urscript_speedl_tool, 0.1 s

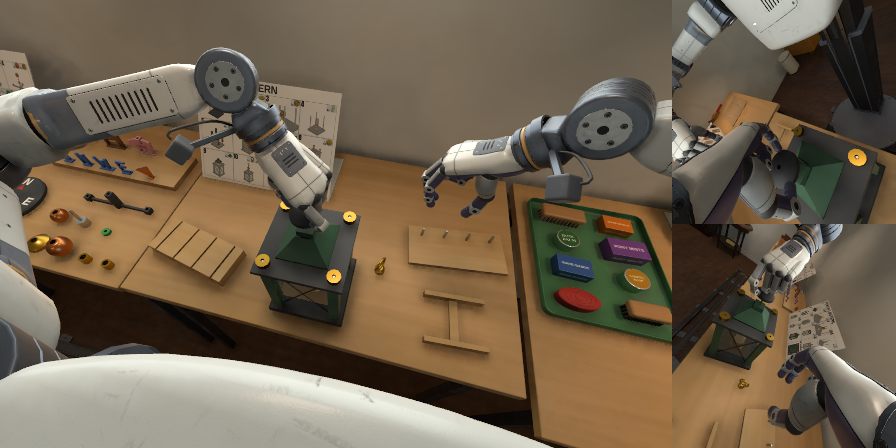R 193 388 312, -1 100 0, -87 -1 49, 42, tips 15 18 124, 23 75 126, 6 75 125, -10 40 66, -21 39 60. L -55 396 295, 6 99 12, -72 -4 69, 30, tips 17 -17 108, 17 -78 108, 6 -45 63, -10 -43 56, -22 -42 52. Base. Head 14 55. Camera 1451, 0 82 57, 100 0 0

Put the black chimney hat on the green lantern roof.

speedl(in_tool([0.000, 0.000, 0.000, 0.00, 0.00, 0.00]), a=5) # right
rq_move(144) # right
set_thumb([0.000, 0.000, 0.000]) # right
set_index([0.000, 0.000, 0.000]) # right
set_middle([0.000, 0.000, 0.000]) # right
set_ring([0.000, 0.000, 0.000]) # right
set_little([0.000, 0.000, 0.000]) # right
speedl(in_tool([0.001, 0.001, 0.019, 0.00, 0.00, 0.00]), a=5) # left
rq_move(216) # left
set_thumb([0.000, 0.000, 0.000]) # left
set_index([0.000, 0.000, 0.000]) # left
set_middle([0.000, 0.000, 0.000]) # left
set_ring([0.000, 0.000, 0.000]) # left
set_little([0.000, 0.000, 0.000]) # left
set_base([0.000, 0.000, 0.00])
set_head([0.00, 0.00])
